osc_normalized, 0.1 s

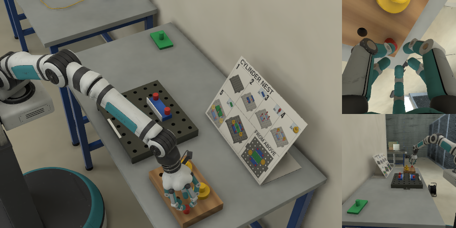R 368 -740 107, 14 -34 -93, -45 -86 25, 34, tips 0 -25 147, 24 -8 147, 15 20 146, -15 21 146, -24 -8 147. Base. Camera -126 -1420 1372, 38 59 -71, 84 -54 0

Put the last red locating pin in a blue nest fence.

[0.007, -0.002, -0.037, -0.015, -0.004, -0.001, 0.57, 0.000, 0.000, 0.000, 0.000, 0.000, 0.000, 0.000, 0.000, 0.000, 0.000, 0.000, 0.000, 0.000, 0.000, 0.000, 0.000, 0.000, 0.000]
